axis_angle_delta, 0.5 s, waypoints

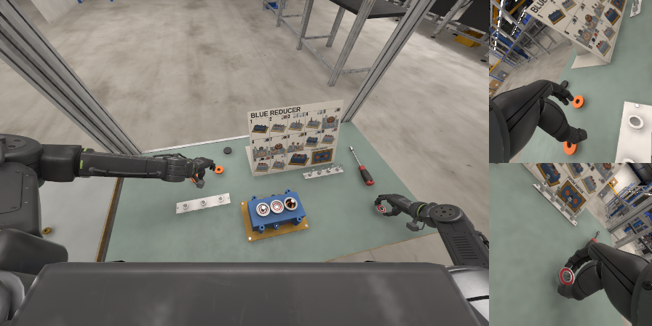R 344 -567 888, 0 0 -100, 98 21 0, 29, tips 12 18 105, 20 60 105, 5 60 105, -8 34 49, -18 34 44. L 457 151 968, 0 0 -100, -90 44 0, 56, tips 12 -5 104, 20 -73 105, 5 -74 105, -8 -34 56, -18 -33 50. Base. Head 0 56. Camera 124 -1 1550, 56 0 -83, 0 -100 0

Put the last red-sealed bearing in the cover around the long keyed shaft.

right position: -0.1 0.1 2.1; rotation: 0.82 0.56 0.09 0.1; gripper: 1.5; thumb: 0.0 1.1 -0.2; index: -0.1 -0.6 -0.1; middle: 0.0 -0.5 -0.1; ring: 0.0 0.0 0.0; little: 0.0 0.0 0.0
left position: 4.0 8.4 -4.5; rotation: 0.06 -0.02 1.00 7.7; gripper: 5.6; thumb: 0.0 0.0 0.0; index: 0.0 0.0 0.0; middle: 0.0 0.0 0.0; ring: 0.0 0.0 0.0; little: 0.0 0.0 0.0
base: 0.0 0.0 0.0
head: -0.2 0.0
